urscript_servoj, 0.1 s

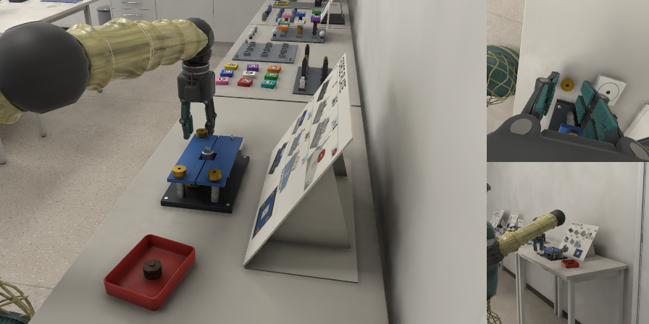R joints 109 3 75 83 111 79 -5, 716 241 872, 0 0 -100, 99 -17 0, 42. Torso joints 465. Base. Camera 822 -769 1358, 1 87 -50, 100 0 1
servoj([1.9107, 0.0473, 1.3129, 1.4446, 1.9443, 1.3851, -0.0820])
rq_move(160)
set_torso([0.465])
set_base([0.000, 0.000, 0.0000])

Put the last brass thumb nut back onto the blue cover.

servoj([1.9025, 0.0454, 1.3060, 1.4474, 1.9379, 1.3754, -0.0774])
set_base([0.000, 0.000, 0.0001])
